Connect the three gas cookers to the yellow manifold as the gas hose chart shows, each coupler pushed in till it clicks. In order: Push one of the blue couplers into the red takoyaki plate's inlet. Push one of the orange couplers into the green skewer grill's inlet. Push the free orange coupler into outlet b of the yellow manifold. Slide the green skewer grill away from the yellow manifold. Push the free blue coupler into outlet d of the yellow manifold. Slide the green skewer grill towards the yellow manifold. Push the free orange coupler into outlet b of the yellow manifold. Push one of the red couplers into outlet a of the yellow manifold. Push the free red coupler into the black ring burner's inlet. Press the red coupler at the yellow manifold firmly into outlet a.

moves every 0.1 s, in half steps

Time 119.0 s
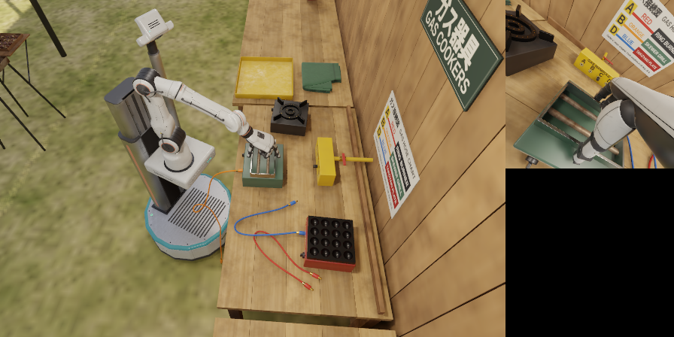C553 R510817516499600501600501495093t515492677i517648676m509564589r485560580l469559572e384711530

Rt500498499i501500500
Rt500498499
Rt499498499
Ri501497501
Ri501496501
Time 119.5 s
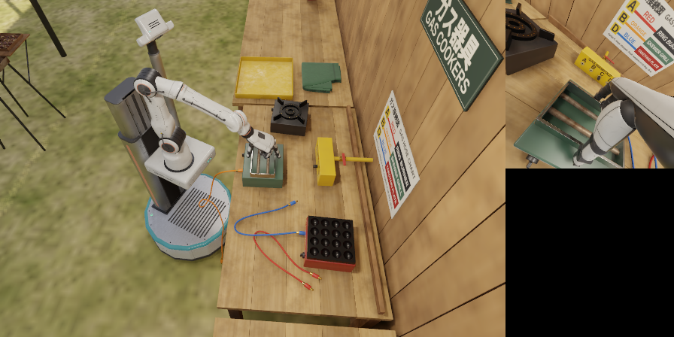C553 R510817516498600501600502496096t514490676i518650675m509564589r485560580l469559572e385711530

hold
Rt500501500i500496501
Ri500496501
Ri500496501
hold
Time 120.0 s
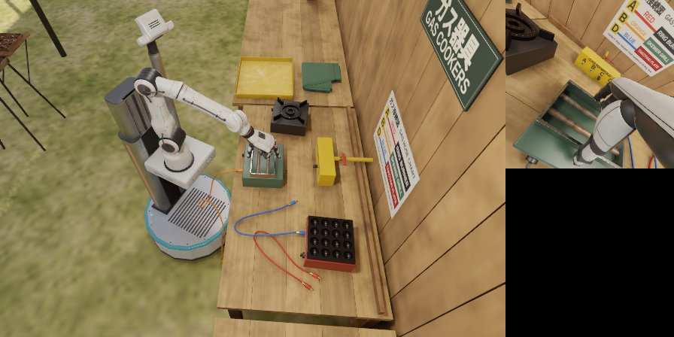C553 R511817516498600501600502496095t514490676i518648676m509564589r485560580l469559572e386711530

R491506500i500495501
hold
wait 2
Ri500495501
hold
hold
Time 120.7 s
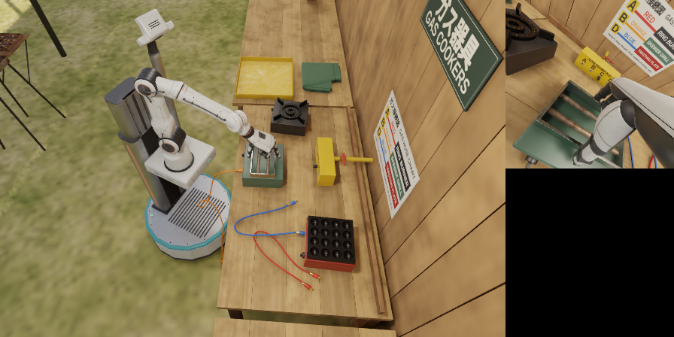C553 R511817516497600501600503496094t514490676i518648676m509564589r485560580l469559572e386711530

hold
Ri500495501
hold
hold
Ri500494501
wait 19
Ri500494501
hold
Ri501493501
R488504502i501493501
R490486502i501493501
R490466502i500493501
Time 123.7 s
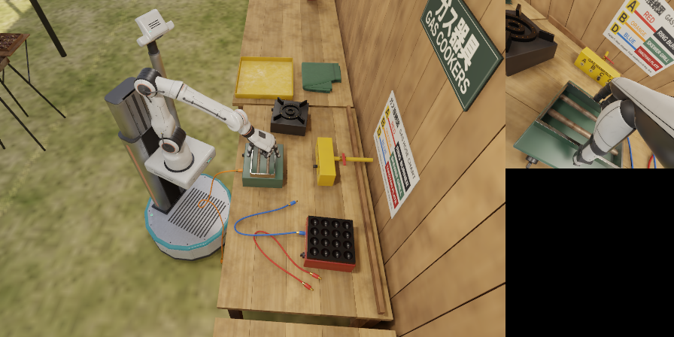C553 R511815516497600501600503496092t514491676i518644677m509564589r485560580l469559572e385711530

R488448502497500501500i500494501
R487442499493500501500i500498500
R482446496488500502500i500500499
R479456493486500503500t503496500i501510497m500499505r500499502l501498503
R479468493486498503500t505495500i502512497m500498510r501495505l501497504
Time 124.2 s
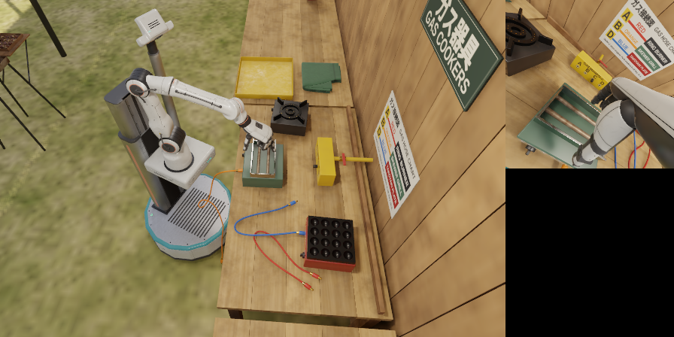C553 R506802515496600492600503495092t515488676i519638679m509563592r486559581l469558574e376712531

R483476493488498502500t506496500i502512497m500497511r500498508l501497508
R491486496493500501500t504498500m500499509r500499506l500499505
Ri501504499m499500506r500500504l500499503
Rm499501504r500500503l501500502
Rt501499500r500500503l501500502
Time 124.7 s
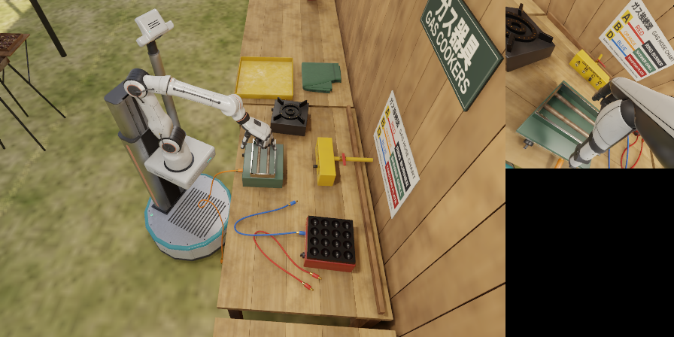C553 R505799514496599488600504495099t520485675i521648676m508562604r486557590l469556581e374712531

R499498497r500500503l501500502
Rr500500503l500500503
R502498490501504498500t500505501i500496501m500500501r500500503
R509498475503512497500t500508502i500493502m500499500r500500501l501500501
R516498459509518495500t500505501i500499500m500500501r500500501l501500501
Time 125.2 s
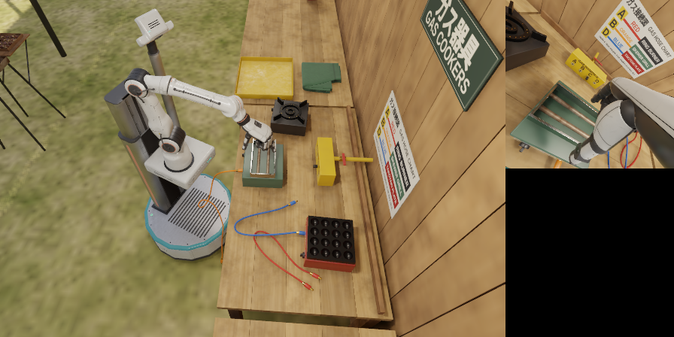C553 R506799511496599490599503489089t521490677i522639679m508562605r486557594l470556584e375712531

R521500448511524494500t500506500i500499499
R521500442509528493500t500510500i500495499
R523500436510530491500t500511500i500493499
R524500434511530490500t500511500
R525500432510532491500t500511500i500494499
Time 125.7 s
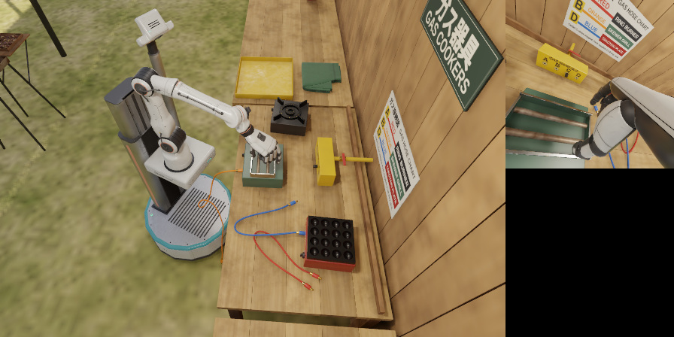C553 R513799495502600503593499463070t522505677i522630678m508562606r486557594l470556585e383711532

R524498434510532491500t500511500i500490500
R524500434510532491500t500510500i500490500
R524500434510532491500t500509500i500489500
R527500433510532491500t500509496i500490497
R525504437508532491500t500509490i500489490
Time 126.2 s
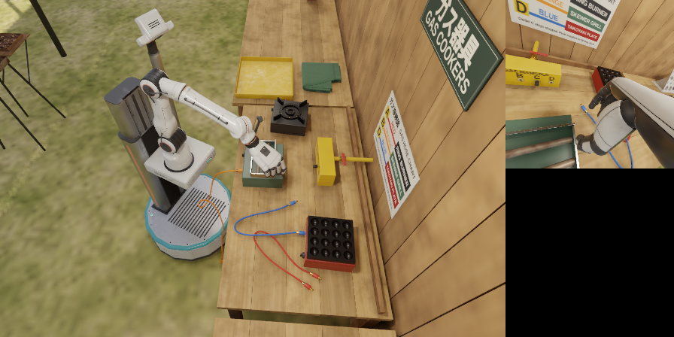C553 R521800477511598513578499437044t522522675i522612676m508562606r486557594l470556585e393711528

R525512439507532490500t501510483i501488481
R520522443504534491500t501506487i502489482
R517534446504534491500t501503491i502490489
R513540449502534490500t501511494i501492497
R511544450501534492500
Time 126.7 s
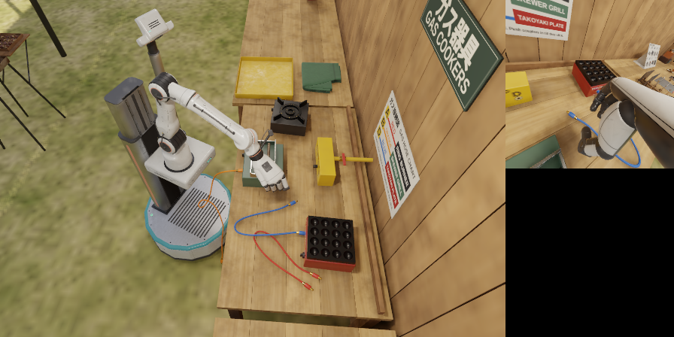C553 R527808461523596513554499416022t523536656i524595657m508562606r486557594l470556585e403711523

R511544450501534492500t500503497i500496500
R513544451500534491500t501503499
R513544451500534491500t500497499i501495499m500500499r500500499l500500499
R514544454500534491500t501504498i502490497m500500497r500500497l500500497
R510540456501532494500t500503500i500498500m501500500r500500499l500499500
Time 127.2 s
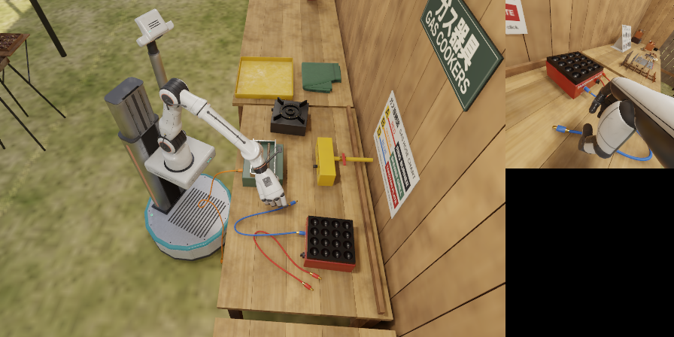C553 R531821448534594507525499403014t524539653i526587655m509562603r486557592l470556583e415714517

R508534462501528494500t501503500i500499500m500500501l500500501
R507526468500524496500t501505499i500498499m500500498r500501498l500501498
R507520475500520496500t500502501i499501501m500500501r500500501l500500501
R505512485499512497500t500501500i500499500m500500501r500500501l501500500
R501504494498506499500t500500501i500503501r500500502l501500502
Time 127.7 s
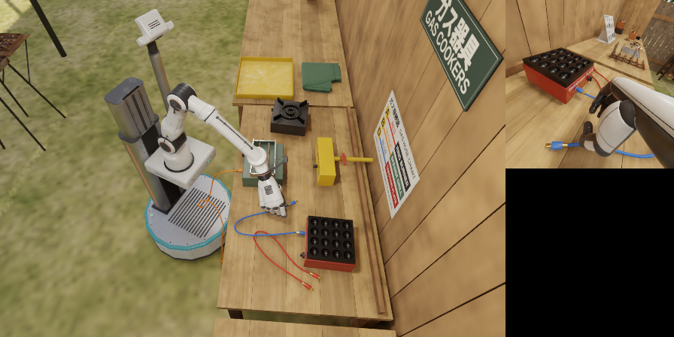C553 R533827440538593502508499400010t525544654i525588656m509562605r486557593l470555584e423718513

R498500499498502499500m500500501
hold
hold
R508506512499492502500
R517514525498484504500
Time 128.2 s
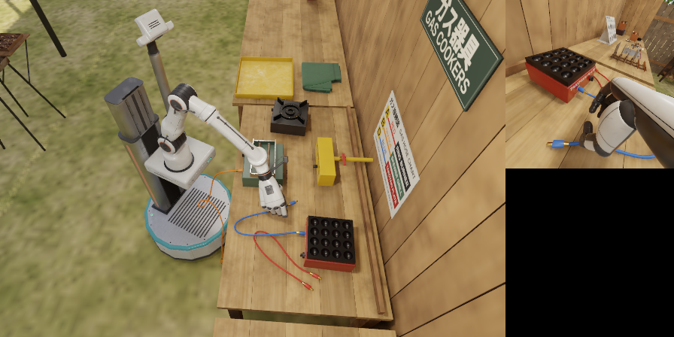C553 R534828442537593503511499401011t525544654i525590656m509561605r486557594l470556585e423718513

R526522535499478506500
R529526539499474506500
R532530542500472504500
R532528542500472504500
R528524536500474504500
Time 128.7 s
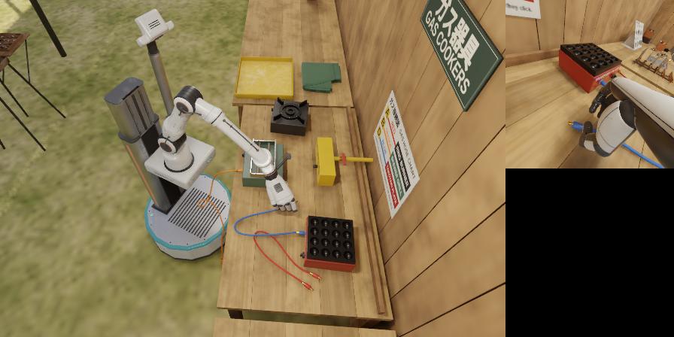C553 R543836453529595510535499406011t525544654i525590656m509561605r486557594l470556585e429721512

R523522527501480503500
R513526516501488503500
R504530506
R500526500
R498522499501500498500
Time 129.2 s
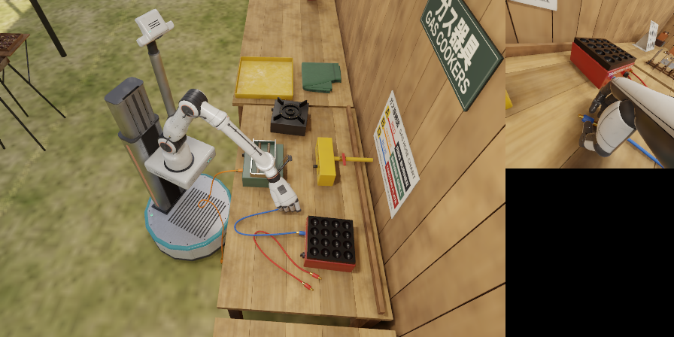C553 R546844456526596513542501409011t525544654i525590656m509561605r486557594l470556585e434724510

R497516501
R497514501
hold
R497502501
Ri499500500
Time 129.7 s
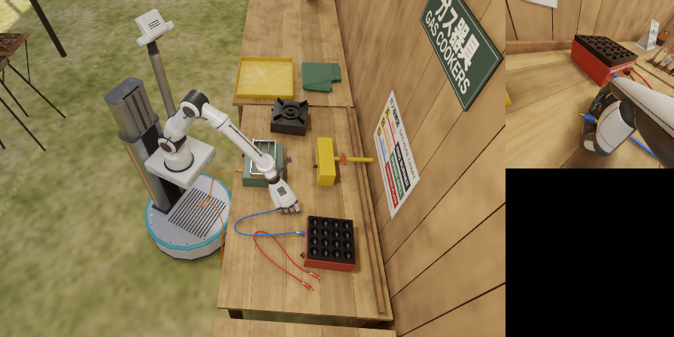C553 R546847456527595513542500409010t525544654i525590656m509561605r486557594l470556585e435724510

Rt500503500i500498500
Rt500505500i500496500
hold
Ri500496501
Rt499502501i500496501
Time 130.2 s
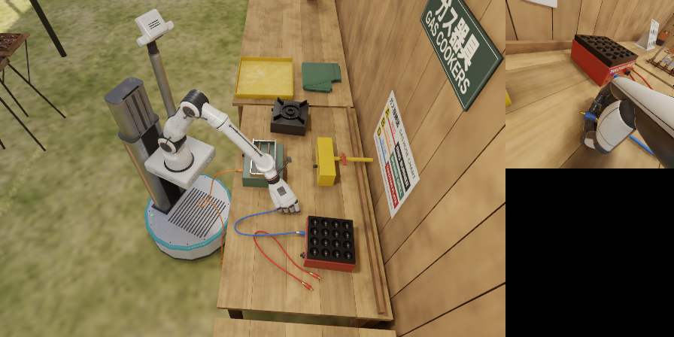C553 R546847456527595513542500409004t525549654i525586656m509561605r486557594l470556585e435724510

Rt500497500i500501500
Rt500504497i501495497m500500498r500500498l500500498
Rt501511494i502489494m500499495r500500496l500500496
Rt502516492i503484492r500500496l501500496
Rt501513494i502488494m500500495r500500496l501501496
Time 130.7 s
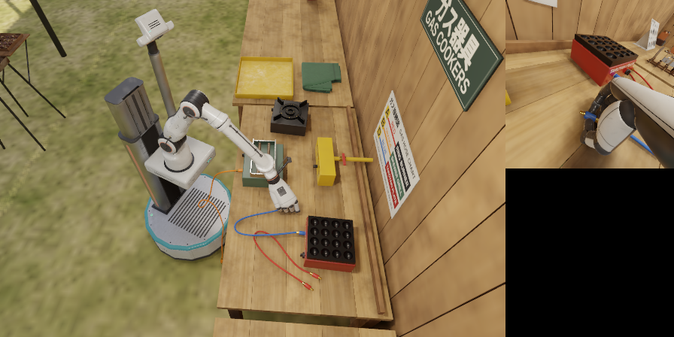C553 R546847456527596513542501409000t525550653i526583655m509561601r486557590l470556581e435725510

R499492502t501510497i501491497m500500495r500500496l501501496
R506474507t501506499i501494499r500500496
R514458519500504500500i501494498m500500496r500501496l500501497
R521462537500510500500t501507497i501492496m500500496r500501496l500501497
R526472555498516499500m500500496r499501496l500501497
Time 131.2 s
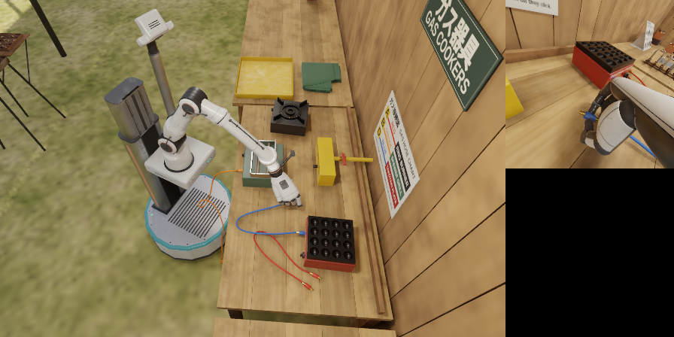C553 R549840462528595512537500407001t525550654i525583656m509561593r486558583l470558575e434723513

R528482567498518499500t501509496i502491495m500501496r499501497l500501497
R526486570498520499500t502511495i502489494r499501497
R525490568499522502500t502513495i502488494m500502498r500502498l500501498
R524490565499524502500t503514494i503486493m500502498
R522492560499524502500t502516493i503484492r500502499
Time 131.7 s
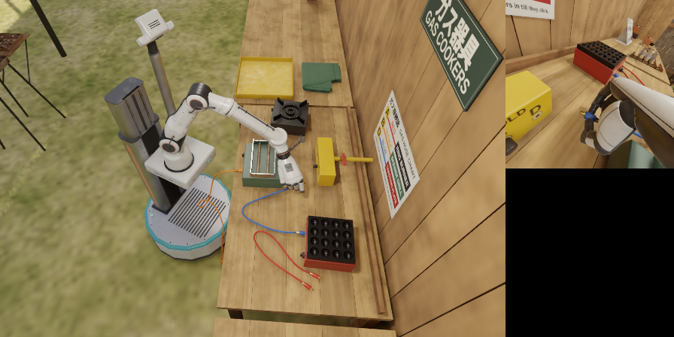C553 R556837480529596504517499401002t524550653i526583656m509564589r486560580l469559572e439725522

R519494552501524503500
R516496544501522503500t503517493i503483492
R512498538501522503500
R511498535501522503500
R512498533501520503500
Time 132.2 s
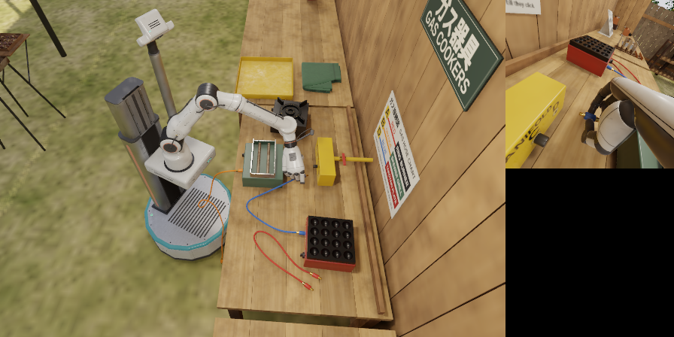C553 R560836492528596498495499400001t523551654i526583656m509564589r486561579l469559572e447730528

R509498530501518503500
R507498525502514501500
R503498512502508501500
R501498503
hold
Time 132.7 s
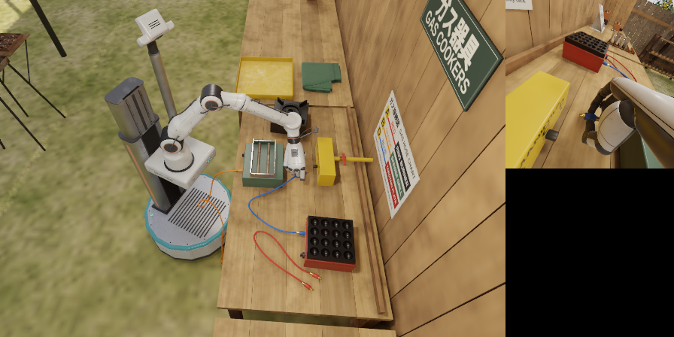C553 R562836496526596496486500401001t522551654i526583657m509564589r486561579l469559572e451734530

hold
Rt507517492i502483490
hold
hold
hold
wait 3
